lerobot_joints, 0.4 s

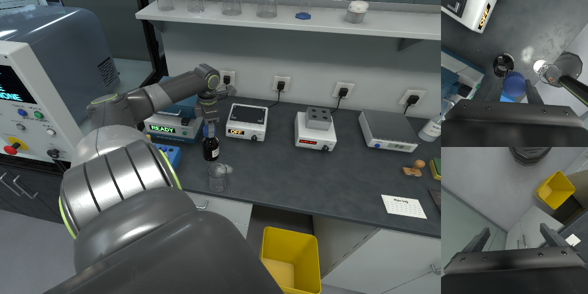R joints 49 12 68 14 -116 8, 641 -234 219, 0 0 -100, 0 100 0, 110. L joints 3 70 82 70 -90 157, 402 614 187, 0 -1 -100, -29 -96 1, 45. Torso joints 906. Camera 100 71 738, 38 58 -72, 84 -54 0
{"right_j1.pos": 48.8, "right_j2.pos": 11.5, "right_j3.pos": 68.4, "right_j4.pos": 13.9, "right_j5.pos": -115.9, "right_j6.pos": 8.4, "right_grip.pos": 100, "left_j1.pos": 2.8, "left_j2.pos": 69.5, "left_j3.pos": 82.3, "left_j4.pos": 69.9, "left_j5.pos": -89.8, "left_j6.pos": 156.5, "left_grip.pos": 41, "t1.pos": 906.0}

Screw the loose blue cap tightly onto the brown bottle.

{"right_j1.pos": 48.9, "right_j2.pos": 11.5, "right_j3.pos": 68.2, "right_j4.pos": 13.9, "right_j5.pos": -115.8, "right_j6.pos": 8.3, "right_grip.pos": 100, "left_j1.pos": -0.8, "left_j2.pos": 71.1, "left_j3.pos": 78.4, "left_j4.pos": 71.3, "left_j5.pos": -85.4, "left_j6.pos": 167.1, "left_grip.pos": 32, "t1.pos": 906.0}
